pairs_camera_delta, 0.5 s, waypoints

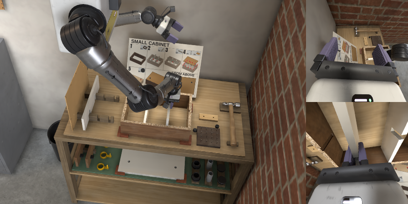R 86 14 1737, -5 69 73, -99 -12 4, 12. L 125 -348 1691, 84 51 19, -30 72 -62, 94. Base. Camera 1416, 5 -69 -73

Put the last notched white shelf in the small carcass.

R: position x=+0 y=+9 z=+9 rotation rx=+0.0 ry=+0.3 rz=+0.6 grip=-6 | L: position x=+0 y=+0 z=+0 | base forward=-1 left=+0 turn_left=+0.0
